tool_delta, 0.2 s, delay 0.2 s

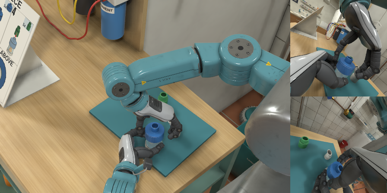R 100 916 700, 0 100 0, 100 0 -4, 64, tips 15 7 125, 21 86 126, 4 86 126. L 96 954 699, 74 34 58, 61 0 -79, 34, tips 18 -20 125, 21 -69 125, 4 -71 125. Base. Camera 993, 6 74 67, 100 -8 0

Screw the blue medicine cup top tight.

R499499500500500476501t500499499i500500500m500500500 L499500501500500500485t500470491i500520493m500510497 B500500500
